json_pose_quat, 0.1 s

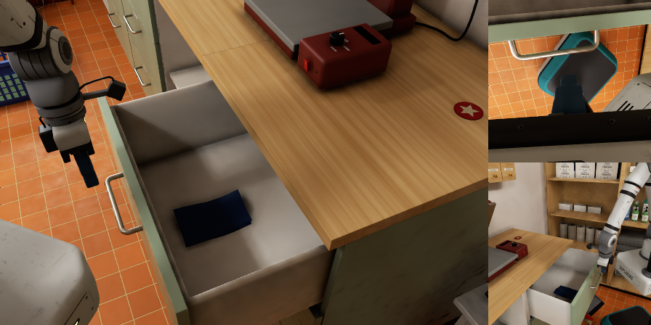R 54 347 247, 19 -14 -97, 68 -69 23, 0. Camera 477 -40 818, -24 65 -72, 94 35 0
{"arm": {"position": [0.054, 0.347, 0.247], "rotation": [0.100, 0.917, 0.380, 0.062], "gripper": 0.000}}

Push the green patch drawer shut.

{"arm": {"position": [0.047, 0.341, 0.198], "rotation": [0.106, 0.917, 0.380, 0.059]}}
